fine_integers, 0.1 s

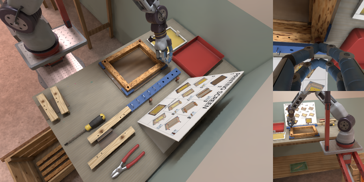R 811 484 897, 50 11 -86, -17 98 3, 0, tips 18 -4 145, 18 5 146, -18 4 145, -18 -5 145. Base. Camera 1036 -15 1505, -27 35 -90, 65 75 10
81104,48406,89744,-2145,25990,989,0,1835,-355,14483,1842,503,14570,-1842,430,14543,-1842,-465,14536,0,0,0

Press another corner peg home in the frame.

81103,48402,88243,-2147,25997,947,0,1859,2645,12313,1842,-3898,10970,-1842,-3783,10991,-1842,3775,10986,-12,0,2
